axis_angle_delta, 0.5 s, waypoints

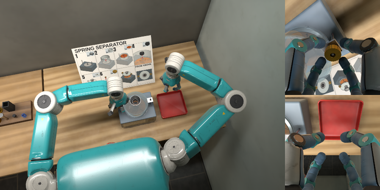R 384 -341 219, 0 0 -100, -71 -71 0, 37, tips 0 -25 123, 25 0 123, 0 25 123, -25 0 123. L 359 -79 166, 0 0 -100, -23 97 0, 35, tips 0 24 123, 24 0 123, 0 -25 123, -24 0 123. Base. Camera -77 -110 1246, 39 -8 -92, -21 -98 -1

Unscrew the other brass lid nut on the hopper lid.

right gripper: 3.7; index: 0.0 0.0 0.0; middle: 0.0 0.0 0.0; ring: 0.0 0.0 0.0
left position: 0.0 0.0 -0.1; rotation: 0.00 -0.07 1.00 0.2; gripper: 0.7; thumb: 0.0 -1.6 -0.4; index: -1.6 0.0 -0.5; middle: 0.0 1.8 -0.6; ring: 1.7 0.0 -0.5
base: 0.0 0.0 0.0
